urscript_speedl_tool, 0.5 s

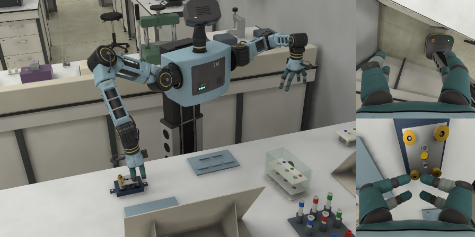R -187 935 1224, 14 99 3, -18 0 98, 14, tips 19 -15 109, 19 15 109, -19 15 109, -19 -15 109. L 535 777 1733, 0 100 0, -81 0 -59, 112, tips 19 66 131, 19 -66 131, -19 -66 131, -19 66 131. Base. Camera 988, -2 48 88, 100 4 0

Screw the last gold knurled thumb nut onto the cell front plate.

speedl(in_tool([0.021, 0.036, -0.004, -0.29, 0.02, -2.09]), a=5) # right
rq_move(222) # right
set_thumb([0.000, 0.000, 0.000]) # right
set_index([0.000, 0.000, 0.000]) # right
set_middle([0.000, 0.000, 0.000]) # right
set_ring([0.000, 0.000, 0.000]) # right
speedl(in_tool([0.000, 0.000, 0.000, 0.00, 0.00, 0.00]), a=5) # left
rq_move(0) # left
set_thumb([0.000, 0.000, 0.000]) # left
set_index([0.000, 0.000, 0.000]) # left
set_middle([0.000, 0.000, 0.000]) # left
set_ring([0.000, 0.000, 0.000]) # left
set_base([0.000, 0.000, 0.000])
